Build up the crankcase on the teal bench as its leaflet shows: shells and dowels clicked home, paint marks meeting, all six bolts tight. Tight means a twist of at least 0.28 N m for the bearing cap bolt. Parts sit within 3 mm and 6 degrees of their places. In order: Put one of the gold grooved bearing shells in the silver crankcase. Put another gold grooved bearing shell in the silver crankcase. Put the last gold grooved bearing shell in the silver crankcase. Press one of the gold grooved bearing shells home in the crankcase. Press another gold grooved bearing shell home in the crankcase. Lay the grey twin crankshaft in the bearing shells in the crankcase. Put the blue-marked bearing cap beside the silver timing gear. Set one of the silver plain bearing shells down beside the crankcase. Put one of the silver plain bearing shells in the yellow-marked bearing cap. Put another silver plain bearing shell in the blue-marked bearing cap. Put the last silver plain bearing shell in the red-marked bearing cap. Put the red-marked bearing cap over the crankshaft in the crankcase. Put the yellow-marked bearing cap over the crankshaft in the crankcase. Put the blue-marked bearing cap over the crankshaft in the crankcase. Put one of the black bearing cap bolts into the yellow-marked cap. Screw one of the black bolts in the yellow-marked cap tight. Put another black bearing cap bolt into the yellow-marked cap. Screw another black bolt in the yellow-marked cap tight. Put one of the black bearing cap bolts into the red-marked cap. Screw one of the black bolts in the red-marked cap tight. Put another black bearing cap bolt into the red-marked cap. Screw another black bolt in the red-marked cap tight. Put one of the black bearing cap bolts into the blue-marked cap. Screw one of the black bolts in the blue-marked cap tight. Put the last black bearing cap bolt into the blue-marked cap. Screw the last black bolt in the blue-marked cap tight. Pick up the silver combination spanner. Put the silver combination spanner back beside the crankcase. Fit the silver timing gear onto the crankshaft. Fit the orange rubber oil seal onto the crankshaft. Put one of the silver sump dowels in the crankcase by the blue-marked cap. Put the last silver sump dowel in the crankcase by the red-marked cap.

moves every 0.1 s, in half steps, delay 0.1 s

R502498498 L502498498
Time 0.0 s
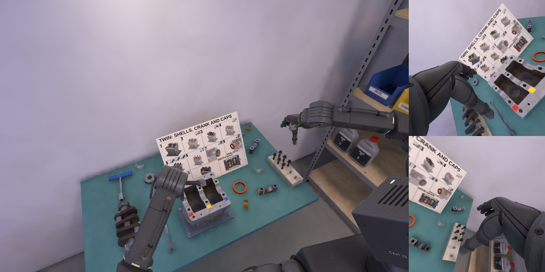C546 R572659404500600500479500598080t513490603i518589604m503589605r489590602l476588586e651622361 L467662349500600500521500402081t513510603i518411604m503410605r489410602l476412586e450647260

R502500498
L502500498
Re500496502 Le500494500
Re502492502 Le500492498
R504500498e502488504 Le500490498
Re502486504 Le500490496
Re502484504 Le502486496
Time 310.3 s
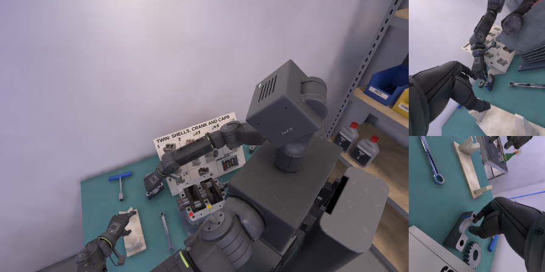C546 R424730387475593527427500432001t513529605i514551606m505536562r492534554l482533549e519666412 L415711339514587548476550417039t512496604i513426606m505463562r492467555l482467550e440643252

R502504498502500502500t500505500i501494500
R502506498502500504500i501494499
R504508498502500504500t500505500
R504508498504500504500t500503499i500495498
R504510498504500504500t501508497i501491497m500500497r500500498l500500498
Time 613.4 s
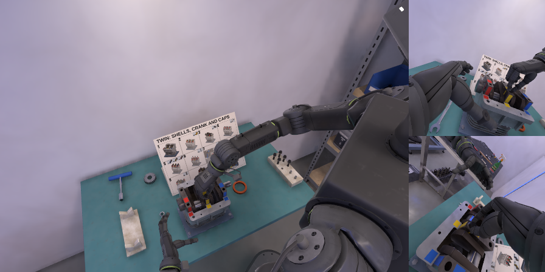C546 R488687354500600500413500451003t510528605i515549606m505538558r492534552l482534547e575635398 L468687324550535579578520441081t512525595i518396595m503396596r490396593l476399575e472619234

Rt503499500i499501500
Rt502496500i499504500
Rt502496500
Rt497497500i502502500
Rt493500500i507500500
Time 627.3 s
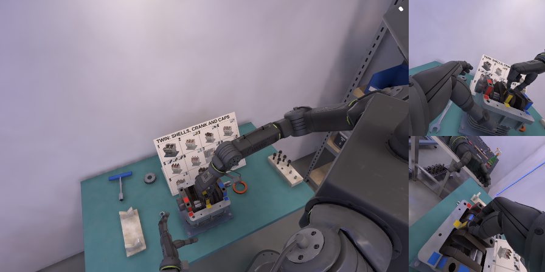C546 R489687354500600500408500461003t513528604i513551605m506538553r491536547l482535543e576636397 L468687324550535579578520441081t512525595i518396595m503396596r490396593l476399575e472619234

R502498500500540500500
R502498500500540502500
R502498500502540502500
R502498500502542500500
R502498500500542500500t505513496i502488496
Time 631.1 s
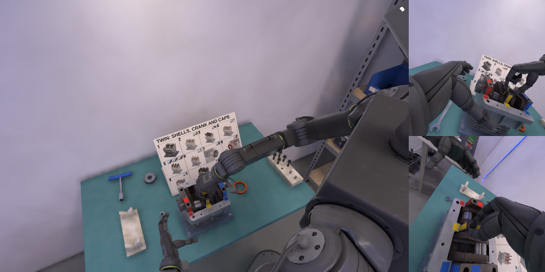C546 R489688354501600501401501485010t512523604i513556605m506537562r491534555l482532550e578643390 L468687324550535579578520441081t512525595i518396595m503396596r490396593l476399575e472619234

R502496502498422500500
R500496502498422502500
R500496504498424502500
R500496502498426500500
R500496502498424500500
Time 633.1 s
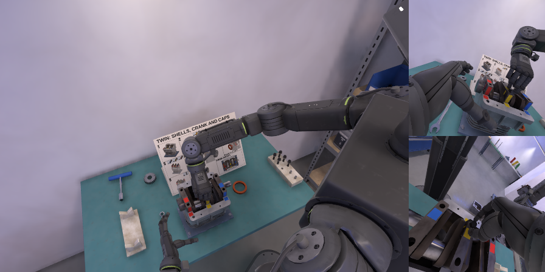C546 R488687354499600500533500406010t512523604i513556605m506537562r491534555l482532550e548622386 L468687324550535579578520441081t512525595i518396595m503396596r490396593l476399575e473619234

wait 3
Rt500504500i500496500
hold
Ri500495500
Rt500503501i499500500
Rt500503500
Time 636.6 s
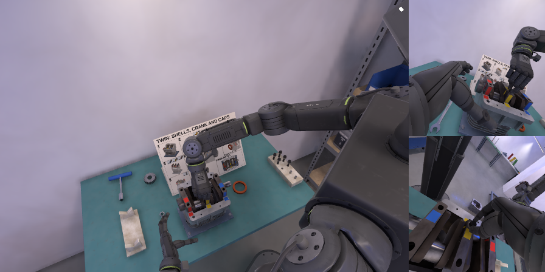C546 R488687354500600500528500404003t512529604i513553606m506537555r492535550l482534545e549623387 L468687324550535579578520441081t512525595i518396595m503396596r490396593l476399575e473619234

R504498500500594500500t502508497i501492497m500500499r500501499l500501499
R504498500498598500500t503510497i501490497r500501498
R506498500498598502500t504511497i501490497m500501498l500501499
R506498500498596502500t505512496i502489496r500500498l500500499
R504498498498594502500t506513496i502488496l500500499
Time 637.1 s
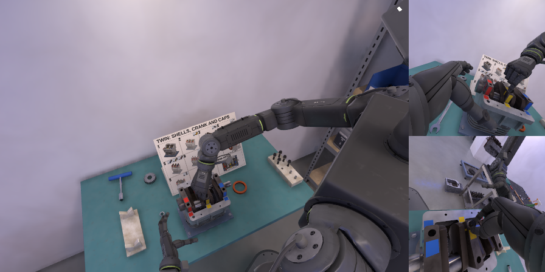C546 R488688354501600501465501406001t509530604i513551605m506537554r492536548l482535544e563627397 L468687324551535579578519441081t512525595i518396595m503396596r490396593l476399575e472619234

R504498498498592502500t507512496
R504498498498588502500t505511496m500500499
R504496496498584502500i502488496
R504496496498580502500
R504498496500580502500
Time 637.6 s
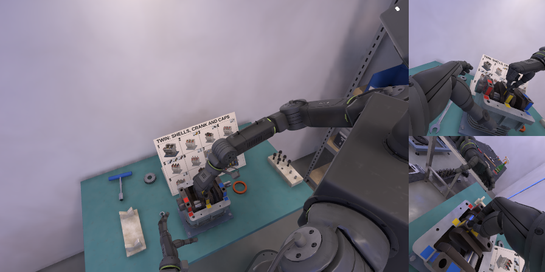C546 R488688355501600500413501451000t508538601i514547604m506538552r492536547l482535543e572631400 L468687325551535579578519441081t512525595i518396595m503396596r490396593l476399575e472618234

R504498498500584502500
R504498498500590502500
R506498500500590502500
R506498500502566502500
Rt506503500i501492497r500501500
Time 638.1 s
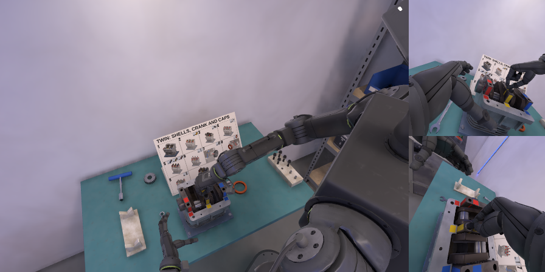C546 R487687355500600500400500508000t508540600i514546604m506538552r492536547l482535543e577642391 L468687324550535579578520441081t512525595i518396595m503396596r490396593l476399575e473618234

hold
hold
Ri502491497
R504498500t504488504i499504502m500499502r500499501l500500501
Rt504483504i498509501m500499507r500498506l500498505
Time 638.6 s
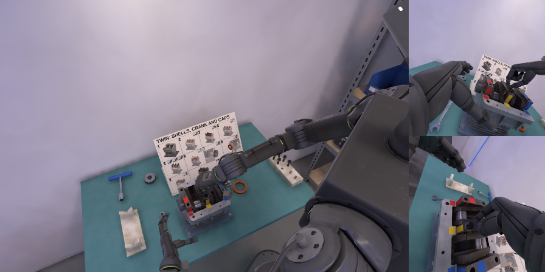C546 R488687355500600501402500519000t508541601i514546604m506538552r492536547l482535543e577644388 L468687324550535579578520441081t512525595i518396595m503396596r490396593l476399575e473619234

Rt504482504
Rt505481503i499506500
Rt506480503
Rt507482503m499500502r500499503l501500502
hold
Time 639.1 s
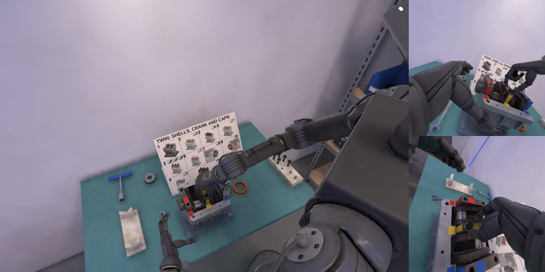C546 R488687355500600501402500518013t513520604i513555605m506537559r492534553l482533548e577644388 L469687324550535579578520441081t512525595i518396595m503396596r490396593l476399575e473619234

Rt500502500m500500502
Rt498507500l500500501
Rm500500501
hold
hold
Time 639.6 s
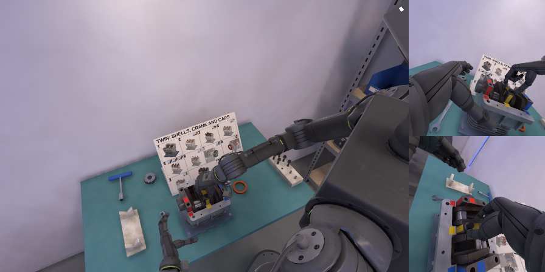C546 R488687355500600501402500518011t513522605i513555605m505537562r492533556l482533550e577644388 L468687324550535579578520441081t512525595i518396595m503396596r490396593l476399575e472619234

hold
Rt499501499
hold
hold
Rt500501500
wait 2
R502500500500494500500
R502500500500472500500
R504500500500448500500
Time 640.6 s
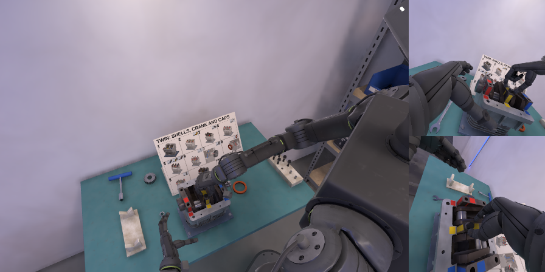C546 R488687355500600501401500516011t512523605i513555605m505537562r492533556l482533550e577644388 L468687324550535579578520441081t512525595i518396595m503396596r490396593l476399575e472619234

R506498500500430500500
R506498500498424502500
R506496502498422502500
R504496502498424502500
R504496502498426500500
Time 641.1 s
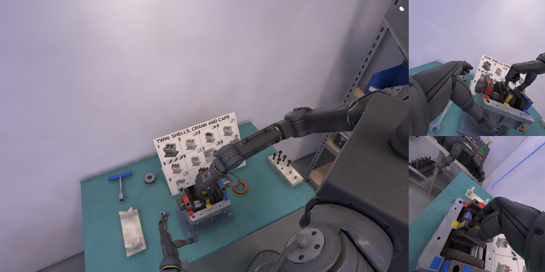C546 R488688355500600501405500468010t512523604i513555605m505537562r492533556l482533550e576637396 L468687324550535579578520441081t512525595i518396595m503396596r490396593l476399575e472619234

R502496502498428500500
R502496502498430500500
R500496502498440500500
R502496500498460500500
hold
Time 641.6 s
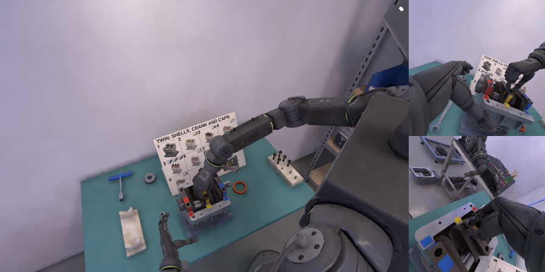C546 R488687355500600500431500428010t512523604i513555605m505537562r492533556l482533550e570628401 L468687324550535579578520441081t512525595i518396595m503396596r490396593l476399575e473619234

hold
hold
hold
R504500498
hold
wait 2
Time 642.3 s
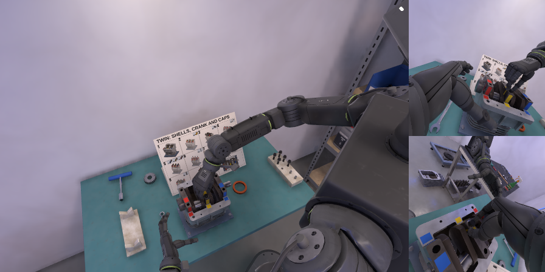C546 R488687355500600500435500424010t512523604i513555605m505537562r492533556l482533550e569628401 L468687324550535579578520441081t512525595i518396595m503396596r490396593l476399575e473619234

Rt500502500i500498500
Rt500505500i500495500
hold
Rt500505500i500499500
Rt500505500
Rt500504500
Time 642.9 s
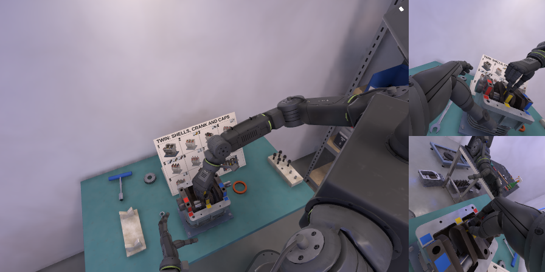C546 R488687355500600500435500424004t513529605i513554606m505537562r492533556l482533550e569628401 L468687324550535579578520441081t512525595i518396595m503396596r490396593l476399575e473619234

Rt500502500i500497500
Rt500504498i501492498r500500499l500500499
Rt501505498i502491498m500500497r500500497l500500498
hold
Rr500500497l501500498
Rm500500497l501500498
Rt501506498i501492497r500500498
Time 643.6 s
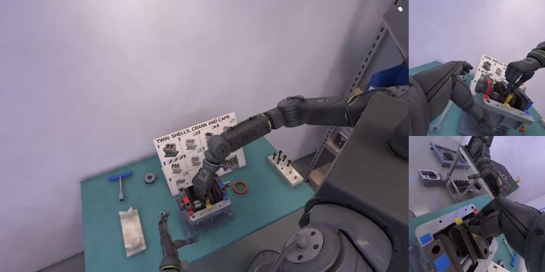C546 R488687355500600500435500424002t513530604i513553606m505537559r492533552l482533548e569628401 L468687324550535579578520441081t512525595i518396595m503396596r490396593l476399575e472619234

R504498500t501508498i501490497m500500497r500500498l500500498
Rt500509497i501489496m500500497r500500498
Rt501510496i502488496r500500498l500500498
Rt501511496i502487496m500500498r500501498l500501498
Rt501512495i502486495m500501498
Rt501512496
R504498500r499501499l500501499
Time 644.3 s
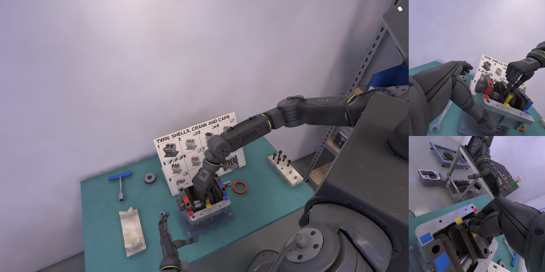C546 R488687355500600500435500424000t513532604i513551605m505538553r492534549l482534544e569628401 L468687324550535579578520441081t512525595i518396595m503396596r490396593l476399575e473618234

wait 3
R504498500500508502500t501511496r500501499
R504498500502530500500
R504498500500552500500
R504498498500566500500
R504498498500574502500
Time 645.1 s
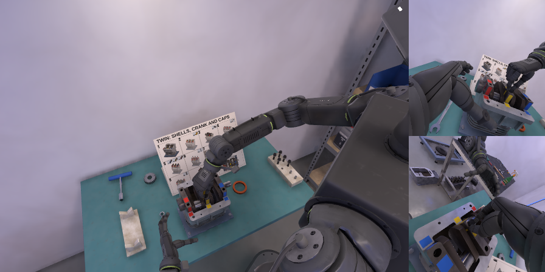C546 R488687355500600500425500433000t513532604i513550605m505538553r491536547l482535543e571628401 L468687324550535579578520441081t512525595i518396595m503396596r490396593l476399575e473618234

R504498498500576502500
R502498500500578502500
R502498500500580502500
R502498500500582502500t505511496i502490496r500501500l500501500
R504496498500580502500
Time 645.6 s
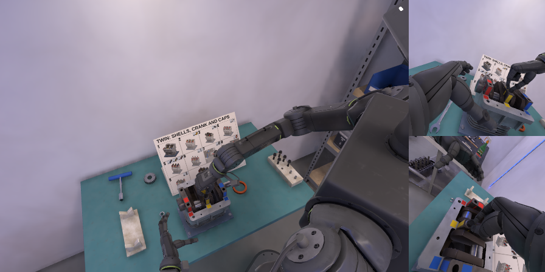C546 R488688355500600500403500475000t510533603i513549604m505538553r491536547l482535543e576637396 L468687324550535579578520441081t512525595i518396595m503396596r490396593l476399575e472618234

R504496496500560502500t503509497i501492497
hold
hold
hold
hold
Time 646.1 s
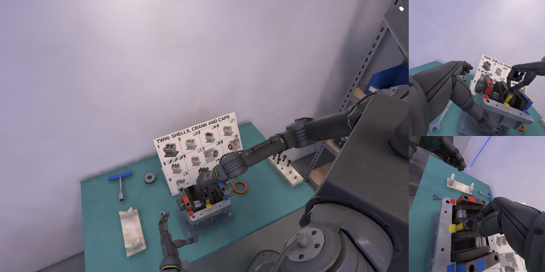C546 R488687356500600500402500518000t509536602i514545603m505538553r491536547l482536543e578644389 L468687324550535579578520441081t512525595i518396595m503396596r490396593l476399575e473618234

R502498500
Rt504503499i501496499m500500501r500499501l500499501
Rt503494501i499504501m500499505r500497503l501499502
Rt503488502i499509502m500499506r500498507l501497505
Rt503487502i499510502m500499507r500499504l501498505
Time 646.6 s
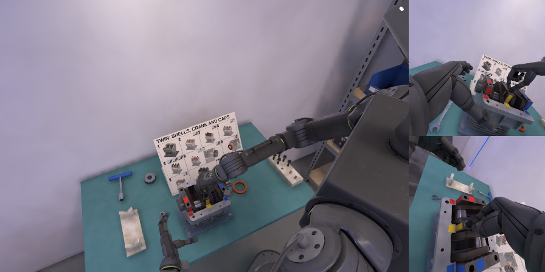C546 R488687356500600500402500518000t510534603i514547604m505537556r492534549l482534544e578644389 L468687324550535579578520441081t512525595i518396595m503396596r490396593l476399575e473619234

Rt503489502i499507501r500500502l500499504
Rt503493501r500500502
Rt501499500m500500502
Rt500501500l500500501
Rt499502500r500500501
Rr500500501
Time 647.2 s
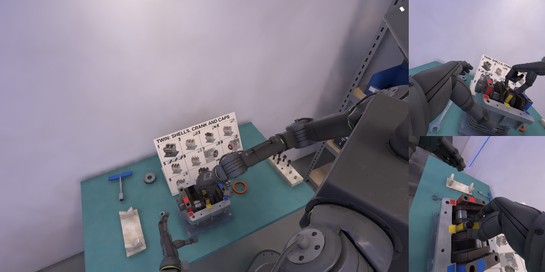C546 R488687356500600500402500518011t513522605i513556605m506536563r492534555l482533550e578644389 L468687324550535579578520441081t512525595i518396595m503396596r490396593l476399575e472619234

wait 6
R504500500500488500500
R506500498500464500500
R506500498500440500500
R506498498500426500500
R506498500500424500500
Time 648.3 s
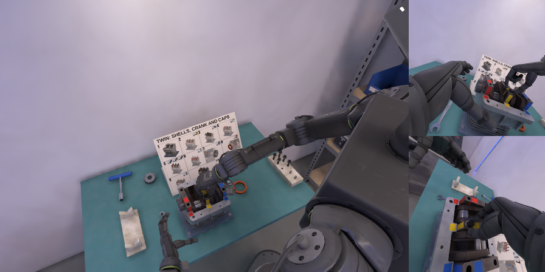C546 R488688355500600501400500502010t513523605i513556605m506536563r492534555l482533550e578642392 L468687324550535579578520441081t512525595i518396595m503396596r490396593l476399575e472619234

R504496500498424500500
R504496502498424500500
R504496502498426500500
R504498502498430500500
R502498502498432500500
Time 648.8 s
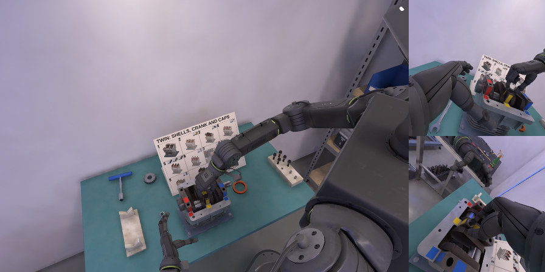C546 R489688355500600501413501450011t513523605i513556605m506536563r492534555l482533550e574632401 L468687324550535579578520441081t512525595i518396595m503396596r490396593l476399575e472619234

R502498502498430500500i500499500
R502496500498426500500
R504496498498422502500
R504496498500418502500i501497499
R504498498500418502500i501496499
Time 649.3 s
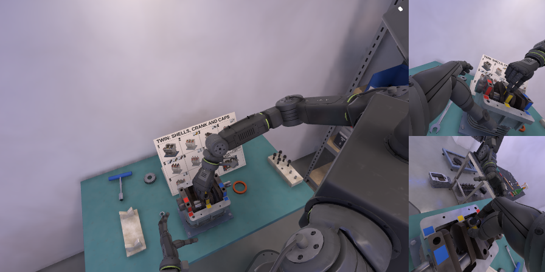C546 R489688356500600500449500414012t513523605i512558606m506537563r492534555l482533550e567626400 L468687324550535579578520441081t512525595i518396595m503396596r490396593l476399575e473619234

R504498500500418500500i501496499
R504498500500418500500i501495499
R504498500500418500500
R506498500500418500500
R506496502500436500500i500494499
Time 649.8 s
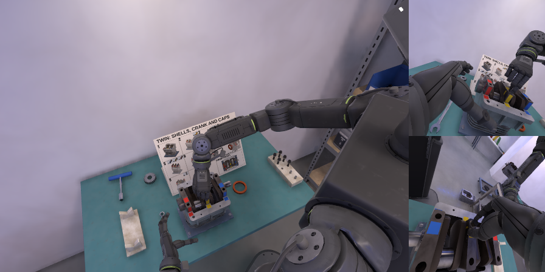C546 R489688355500600500505500400011t513523605i513558606m506537563r492534555l482533550e555625392 L468687324550535579578520441081t512525595i518396595m503396596r490396593l476399575e473619234

R504496502500460500500
hold
R502498502
R500498502
hold
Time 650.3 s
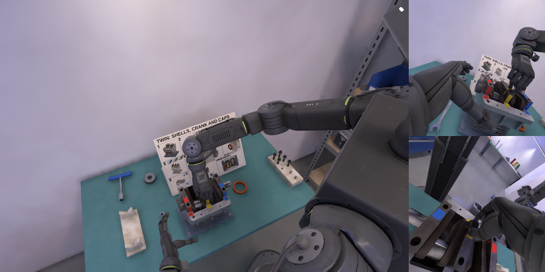C546 R489688355500600500534500406010t513523605i512555605m506537563r492534555l482533550e548622387 L468687324550535579578520441081t512525595i518396595m503396596r490396593l476399575e473619234

hold
hold
Rt500505500i500498500
Rt500506500i500499500
Rt500506500
Rt500506500
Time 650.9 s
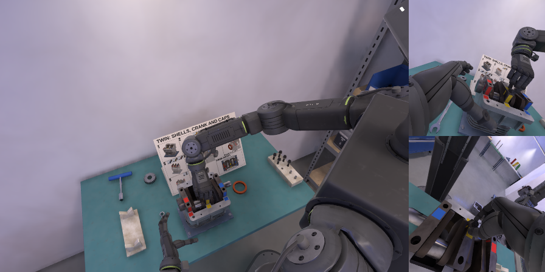C546 R489687355500600500534500406007t513526605i512556606m506537563r492534555l482533550e548622387 L468687324550535579578520441081t512525595i518396595m503396596r490396593l476399575e472619234

Rt500506500
Rt500506499
R504498500t500503499i501496499
Rt500506497i501491498m500500499r500500499l500500499
Rt501511495i502486496m500500497r500500497l501500498
Rt501513495i502484495
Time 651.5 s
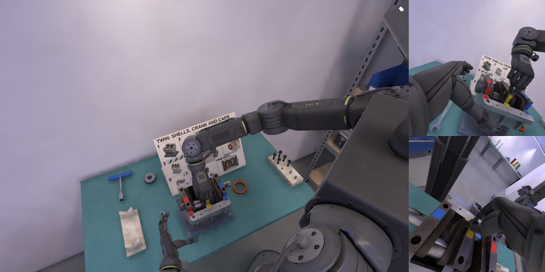C546 R489687355500600500534500406001t513533605i513556606m506537563r492534555l482533550e548622387 L468687324550535579578520441081t512525595i518396595m503396596r490396593l476399575e472619234

Rm500500497l501500498
R502498500m500500497r500500498l500500498
Ri502486496r500500498l500500498
Rm500500497r500500498l500500498
R502498500
Rm500500497r500500498l500501498
hold
R504498500
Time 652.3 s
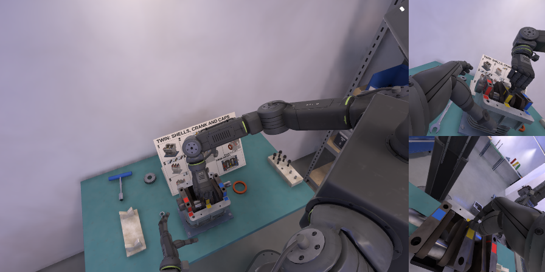C546 R489688355500600500534500406000t515536604i513554605m506537555r492534550l482533545e548622387 L468687324550535579578520441081t512525595i518396595m503396596r490396593l476399575e472619234

Rm500501498r500501498l500501499
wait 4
Rr500501499l500501499
hold
hold
R502498500500508500500
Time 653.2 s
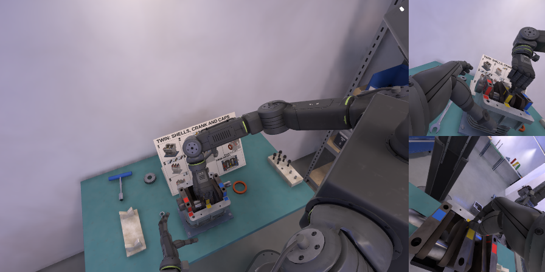C546 R489687355500600500534500406000t515536603i513553605m506538553r492535547l482535543e548622387 L468687324550535579578520441081t512525595i518396595m503396596r490396593l476399575e473619234

R502500498500534500500
R502500498500564500500
R502500498500586500500
R502498498500596500500
R500498498498598502500
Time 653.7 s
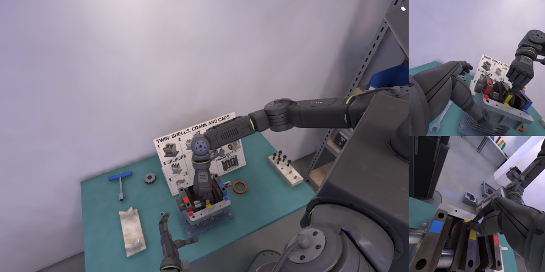C546 R490688355500600501500501400000t515536604i513553605m506538553r492535547l482536542e555624392 L469687324550535579578520441081t512525595i518396595m503396596r490396593l476399575e472619234

R496498498498598502500
R494498498498596502500t502512495i501489496r499501500
R494498498498596502500
R494498500498594502500t499509496i501490496
R498496500498590504500
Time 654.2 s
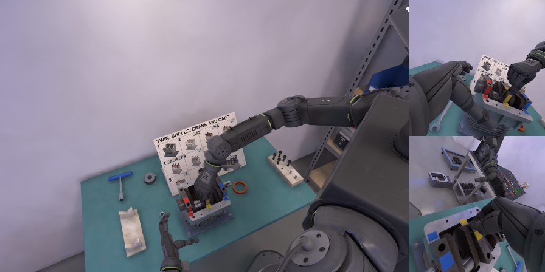C546 R491688353501600501437502422000t516539602i514549604m506538553r491536547l482536542e568627400 L469687324550535579578520441081t512525595i518396595m503396596r490396593l476399575e472619234

R498496500498584504500
R498496502500580504500
R500496502500578502500
R498496500500584502500
R498496500500592502500t497498502i498502502m499499510r501498509l501497508
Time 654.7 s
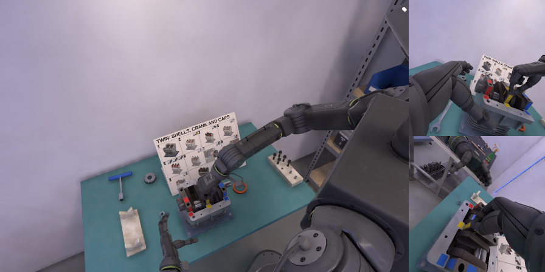C546 R491688352501600500405501469000t515539602i515547603m506538553r491536547l482536542e575634399 L468687324550535579578520441081t512525595i518396595m503396596r490396593l476399575e472619234

R498498498500592502500i498503502
R502498498500568502500t498498501i499500500m500500507r500499506l500498506
R504500500502538502500t499504497i501494497m500500499r500500499l500501500
R504498502502516502500t501509496i502490496l500500498
Rt501511496i502488496m500500497l501500498
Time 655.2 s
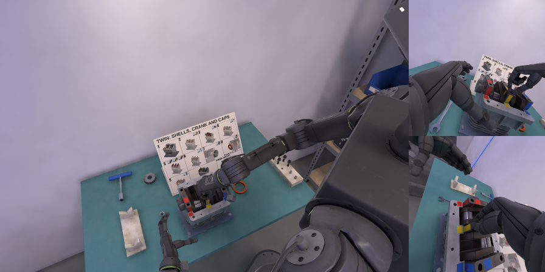C546 R490687351500600500401500517000t514538603i514549604m505537560r492534554l482533549e578644388 L468687324550535579578520441081t512525595i518396595m503396596r490396593l476399575e472619234

Rm500500497r500500498l501500498
Rr500500498l501500498
Rt500507497i501491497l500500499e513522472
Rt499498500i500497499m500500502r500500501l500500501e521536453
Rt499488501i499505500m500501503r500499502l500500503
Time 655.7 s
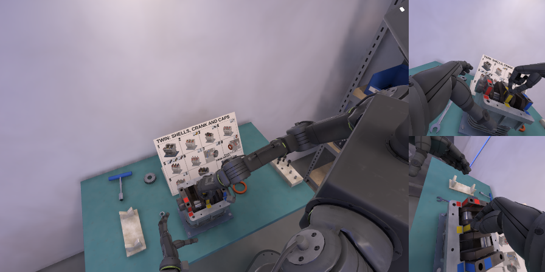C546 R490687351500600500402500518000t514539603i514548605m505537557r492534551l483533546e578645387 L468687324550535579578520441081t512525595i518396595m503396596r490396593l476399575e472619234

Rt498485501i498508500m500501503r500499503
R504500502t499487501i498508501m500500502r500500502l500500502
Ri498507501
Rm500500501r500500501
Ri499502500m500500501r500500501
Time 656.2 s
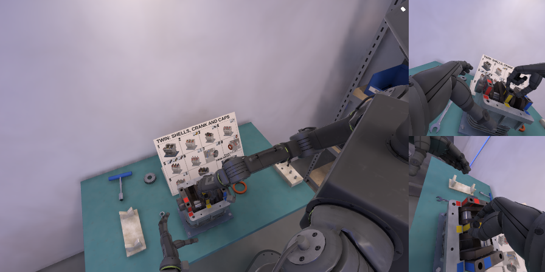C546 R490687352500600500402500518011t513524604i512557605m505537561r492533554l483533550e581649382 L468687324550535579578520441081t512525595i518396595m503396596r490396593l476399575e472619234

Ri500499500
Ri500498500
hold
hold
Ri500498500m500500501
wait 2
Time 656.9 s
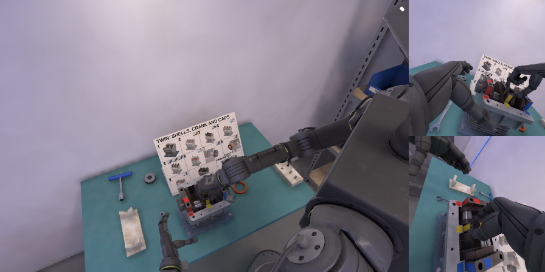C546 R490687351500600500402500518011t513523605i512557606m505537562r492533555l483533550e580649382 L468687324550535579578520441081t512525595i518396595m503396596r490396593l476399575e472619234

Ri501498499
hold
hold
Ri500498500
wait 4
Ri499498499
hold
hold
Rt500498500i500501500
R504494500
R504490500500498500500i500501500
R504486500i500501500
R502484502500494500500
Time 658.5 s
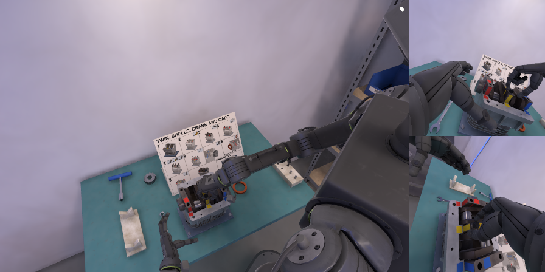C546 R490687351500600500402500518013t512521605i513557605m505537563r492533555l483533550e580649382 L468687324550535579578520441081t512525595i518396595m503396596r490396593l476399575e472619234

R502486502500482500500
R502490504500468500500
R502494504500458500500
R502494504500456500500
R500494504498454500500
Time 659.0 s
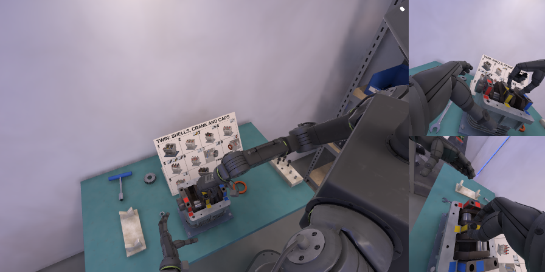C546 R490685352500600501400500499013t513521605i513557605m505537563r492533555l483533550e580647386 L468687324550535579578520441081t512525595i518396595m503396596r490396593l476399575e472619234

R502496504498454500500
R502498502498454500500
R502498504500454500500
R500498504500454500500
R502498504500454500500
